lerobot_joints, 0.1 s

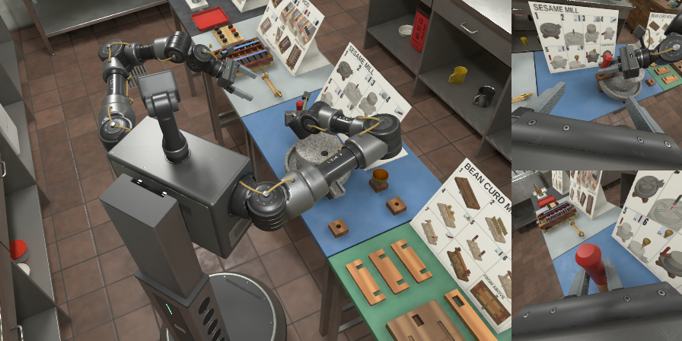R joints 96 31 -107 118 -32 -46 -54, 605 -64 192, 73 43 -54, 51 -86 0, 26. L joints 94 48 -80 119 -45 0 -80, 546 100 300, 35 -74 -57, -90 -43 0, 110. Torso joints 732. Base. Camera -490 -655 1370, 51 38 -77, 52 -85 -8
{"right_j1.pos": 95.8, "right_j2.pos": 30.7, "right_j3.pos": -107.5, "right_j4.pos": 118.2, "right_j5.pos": -31.9, "right_j6.pos": -46.1, "right_j7.pos": -53.5, "right_grip.pos": 24, "left_j1.pos": 93.5, "left_j2.pos": 47.5, "left_j3.pos": -80.0, "left_j4.pos": 118.8, "left_j5.pos": -45.4, "left_j6.pos": -0.3, "left_j7.pos": -79.7, "left_grip.pos": 100, "t1.pos": 732.1, "forward.pos": 0.0, "left.pos": 0.0, "turn_left.pos": 0.0}

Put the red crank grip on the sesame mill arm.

{"right_j1.pos": 94.9, "right_j2.pos": 30.9, "right_j3.pos": -107.6, "right_j4.pos": 118.0, "right_j5.pos": -30.6, "right_j6.pos": -46.5, "right_j7.pos": -55.1, "right_grip.pos": 0, "left_j1.pos": 93.5, "left_j2.pos": 47.5, "left_j3.pos": -80.0, "left_j4.pos": 118.8, "left_j5.pos": -45.4, "left_j6.pos": -0.3, "left_j7.pos": -79.7, "left_grip.pos": 100, "t1.pos": 732.2, "forward.pos": 0.0, "left.pos": 0.0, "turn_left.pos": 0.0}
